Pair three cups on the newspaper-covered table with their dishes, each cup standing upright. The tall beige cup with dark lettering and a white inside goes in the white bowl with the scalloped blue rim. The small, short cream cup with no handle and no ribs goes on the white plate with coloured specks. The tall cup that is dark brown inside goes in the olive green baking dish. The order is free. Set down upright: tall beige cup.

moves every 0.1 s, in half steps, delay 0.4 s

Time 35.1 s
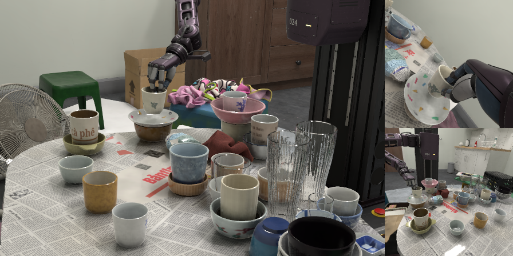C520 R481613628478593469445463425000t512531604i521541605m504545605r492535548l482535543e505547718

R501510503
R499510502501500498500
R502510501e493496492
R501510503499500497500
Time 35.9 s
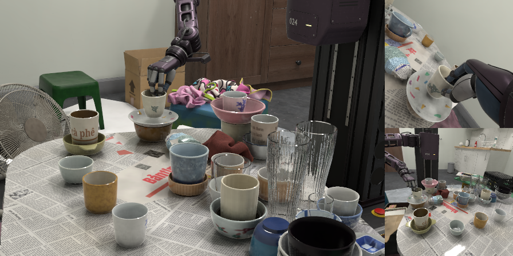C520 R482615628480593470445464425000t512531604i521541605m505545605r492535547l482535543e504547717

R501512503501500498500
R501510503
R499510502
R499512502
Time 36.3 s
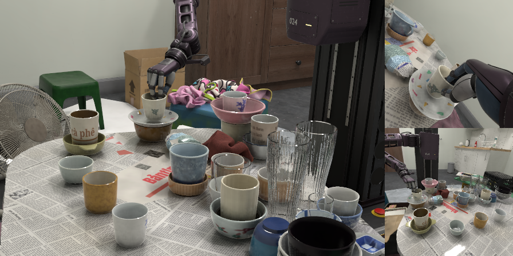C520 R482617629481594471444466424000t512531604i521541605m505545605r492535547l482535543e504548717

R502512501
R501500503
hold
hold
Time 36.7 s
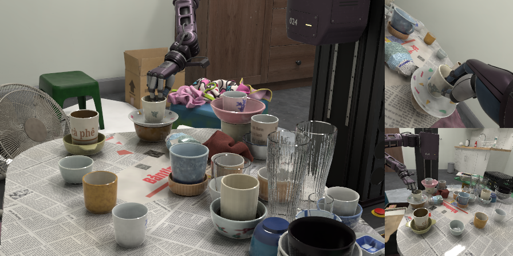C520 R481619629482594471444466424000t512531604i521541605m505545605r492535547l482535543e503549716

hold
hold
hold
R502500501t503512496i497493497m500495497r500501500
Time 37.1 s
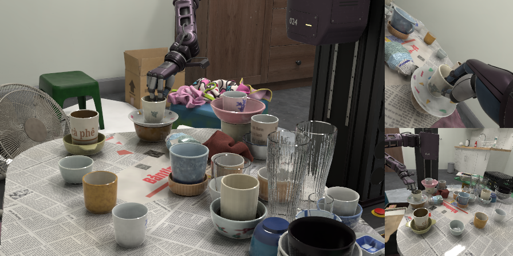C520 R481619629482594471444466424000t512531604i521541605m505545604r492535547l482535543e503549716

Rt501505499i499497499m500498499
R500498500t500499500i500501500m500501500r500499500
R500496500t500497500i500503500m500503500r500499500
R502488501t500496500i501505500m500505500
R505478503t500486500i501519500m500514500r500499502l500500502
R507464504i501517500r500499505l500498504
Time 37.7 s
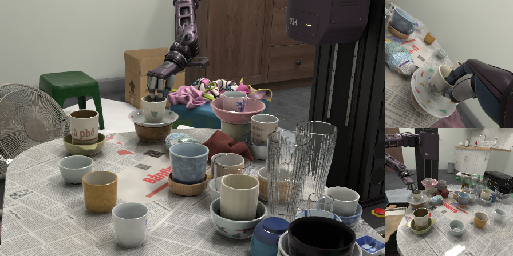C520 R482619629482594472444466424001t512530604i521542605m505545604r492536547l482535543e503549716

R511450504t500493500i499512500r500499504l500499503
R514436503i498504500l501498504
R512430502t500502500r500501503
R501428503
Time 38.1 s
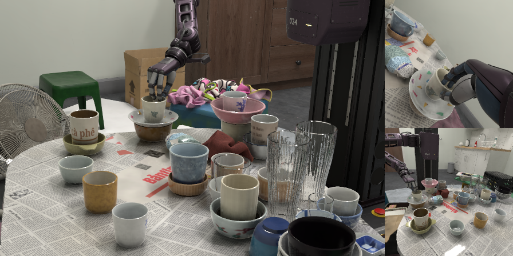C520 R482615629482594471444466424020t512521604i522553605m505555605r492534548l482535544e504547717

R490436501r500500503l500500502
R487456499
R487476499
R491490500r500500501
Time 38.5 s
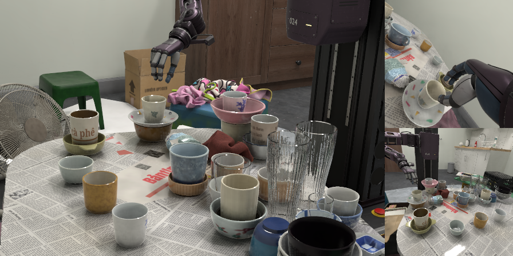C520 R484600629482594471444466424030t512518604i520560605m505561605r492534553l482533548e506541721

R497498501
hold
hold
hold
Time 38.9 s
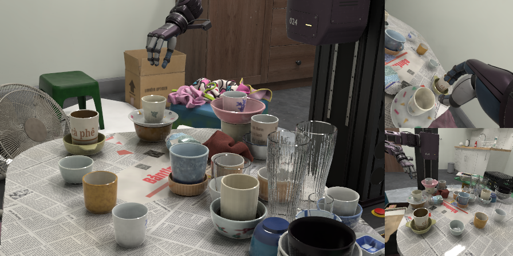C520 R482592629482594472444466424029t512518604i520560605m505561605r492534555l482533550e508536723

hold
hold
hold
hold
